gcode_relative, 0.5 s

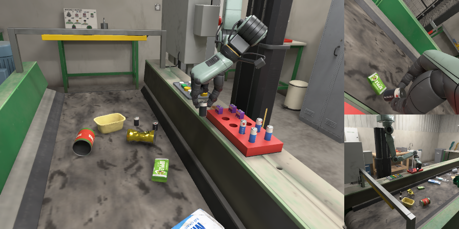R 337 355 289, -4 -20 -98, 100 -5 -3, 9, tips 21 36 148, 21 75 150, 8 54 75, -13 52 67. Base. Camera 681 1051 590, -30 -86 -41, -95 30 5

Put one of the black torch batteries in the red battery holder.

G91 G1 X-41.7 Y37.0 Z27.6 A-0.6 B-1.0 C17.3 S0.0
